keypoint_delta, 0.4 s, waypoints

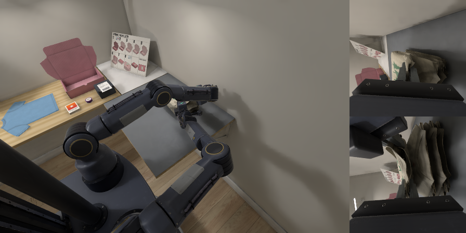R -25 693 760, -21 28 94, 6 96 -27, 8. L 61 689 829, -40 59 70, 29 81 -52, 8. Base. Camera 1582, -5 73 69, 100 7 0

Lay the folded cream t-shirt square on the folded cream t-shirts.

R501505499500503499499495501 L501505499499496503502503498 B500500500
